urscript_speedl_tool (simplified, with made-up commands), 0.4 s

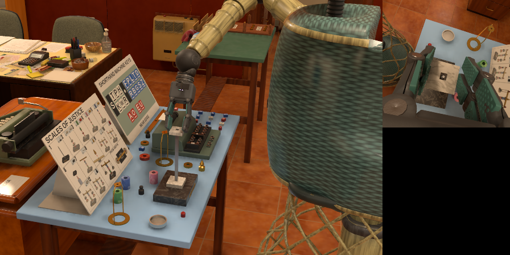R -29 732 1578, -14 80 -59, -97 0 23, 46. Base. Camera 997, 1 42 91, 100 -3 0

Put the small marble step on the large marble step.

speedl(in_tool([-0.020, 0.002, 0.028, 0.00, 0.00, 0.00]), a=5)
rq_move(165)
set_base([0.000, 0.000, 0.000])
